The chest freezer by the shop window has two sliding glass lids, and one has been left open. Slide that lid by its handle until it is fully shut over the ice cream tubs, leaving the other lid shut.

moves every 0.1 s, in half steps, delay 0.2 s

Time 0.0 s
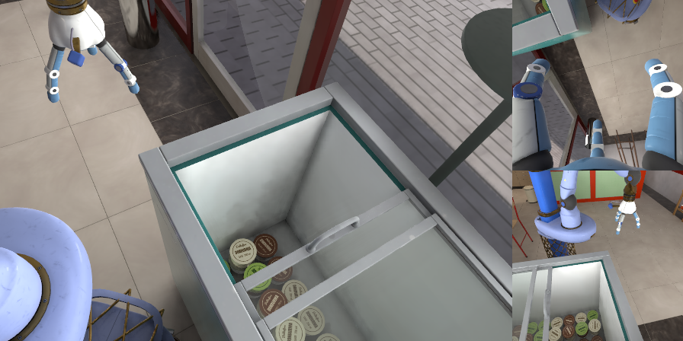C557 R432630387500600501403500525142t500418647i571541647m429541647e417535313

hold
R507500496500502500500t500506500i495497500m505497500
R518500491500504500500t500512500i490494500m510494500
R530498487500506500500t500511500i490495500m510495500
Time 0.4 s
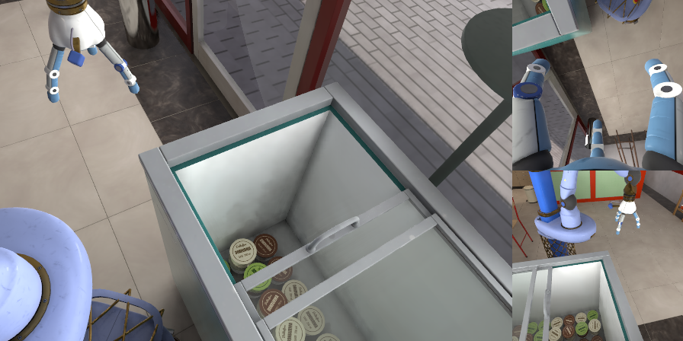C557 R432630387500600501403500525142t500418647i571541647m429541647e417535313

R538498484500508500500t500509499i491495499m509495499
R544500480500508500500t500506500i491495500m509495500
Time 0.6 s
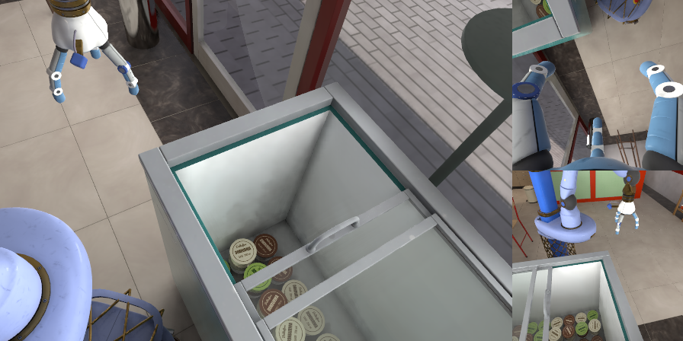C557 R435630386500600501404500526129t500427647i563536647m437536647e417535312

R549502477500510500500t500505500i491494500m509494500
R556500472500512500500t500506500i490494500m510494500
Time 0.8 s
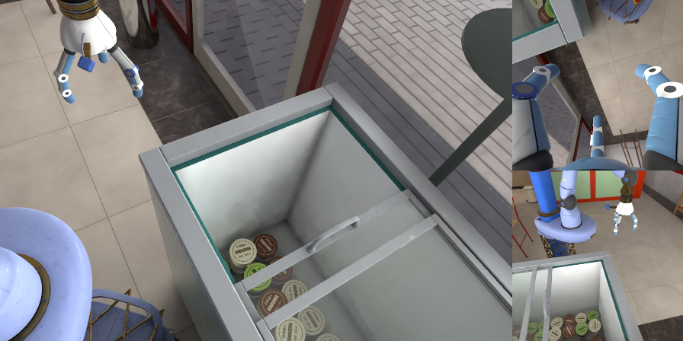C557 R439630384500600501404500529117t500433647i557533647m443533647e418535312

R562500470500514500500t500507500i490494500m510494500
R568500469499514498500t500508500i490494500m510494500
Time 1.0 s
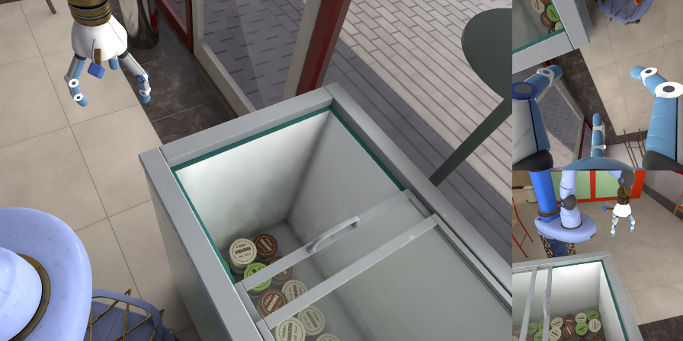C557 R444630382500600501406500533106t500436647i552530647m448530647e419535311

R574500467499514498500t500508500i496498500m504498500
R579500464500516500500t500508500i496498500m504498500
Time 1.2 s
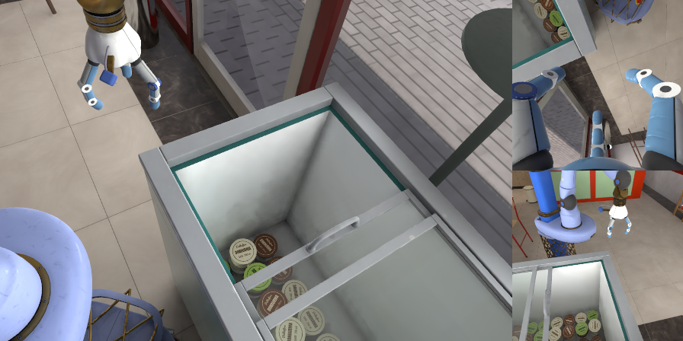C557 R451630378500600501407499538093t500441647i546526647m454526647e420534309

R583500462500518500500t500508500i496498500m504498500
R587500461499518498500t500503500i499500500m501500500
